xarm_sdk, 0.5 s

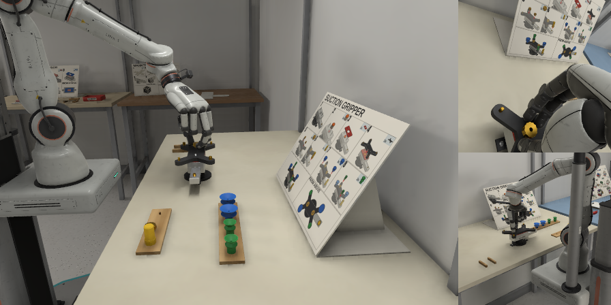R 483 43 958, -1 0 -100, 73 -69 -1, 27, tips 22 42 177, 34 90 178, 9 91 178, -14 57 94, -30 55 85. Base. Camera 559 -977 1253, 3 95 -31, 100 -4 -2
arm.set_servo_cartesian([482.6, 42.5, 958.1, -179.6, 0.6, 46.5])
arm.set_gripper_position(170)
arm.move_thumb(21.8, 41.8, 176.6)
arm.move_index(34.0, 90.2, 178.5)
arm.move_middle(9.1, 90.6, 177.6)
arm.move_ring(-13.9, 57.0, 93.7)
arm.move_little(-30.4, 55.3, 84.6)
base.move(0.0, 0.0, 0.0)

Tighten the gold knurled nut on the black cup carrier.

arm.set_servo_cartesian([484.1, 42.5, 958.5, -180.0, 0.1, 28.0])
arm.set_gripper_position(11)
arm.move_thumb(22.8, 59.8, 172.0)
arm.move_index(32.1, 80.0, 175.7)
arm.move_middle(8.1, 81.4, 174.4)
arm.move_ring(-13.9, 57.0, 89.7)
arm.move_little(-29.4, 56.4, 80.0)
base.move(0.1, 0.0, 0.0)
